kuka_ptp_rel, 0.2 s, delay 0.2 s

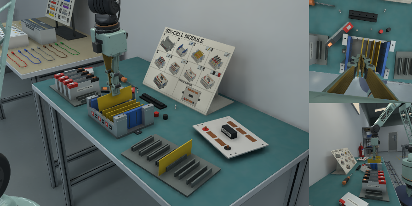R joints 61 20 117 -2 40 29, 329 -562 128, 0 -6 -100, -100 -3 0, 2. Torso joints 10. Camera -680 3 668, 71 -53 -46, -60 -80 0

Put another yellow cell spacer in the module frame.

PTP_REL {A1 -0.05, A2 0.11, A3 0.35, A4 -0.03, A5 -0.47, A6 0.09}
GRIP(0.0)
